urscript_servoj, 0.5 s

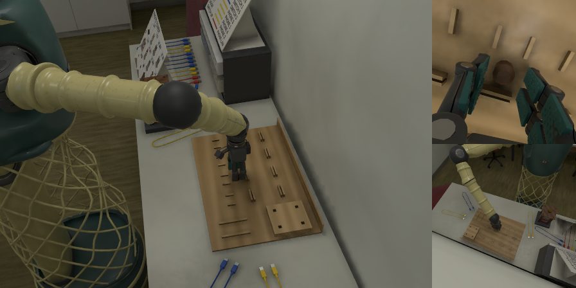R joints 102 41 37 101 -87 -45 -121, 701 -291 869, 0 0 -100, 8 100 0, 48. Torso joints 837. Base. Camera 367 -1327 2068, 17 70 -70, 96 -29 -5
servoj([1.7826, 0.7107, 0.6487, 1.7558, -1.5253, -0.7784, -2.1135])
rq_move(146)
set_torso([0.837])
set_base([0.000, 0.000, 0.0000])

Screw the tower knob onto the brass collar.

servoj([1.7483, 0.6982, 0.6461, 1.7284, -1.5403, -0.7518, -2.1099])
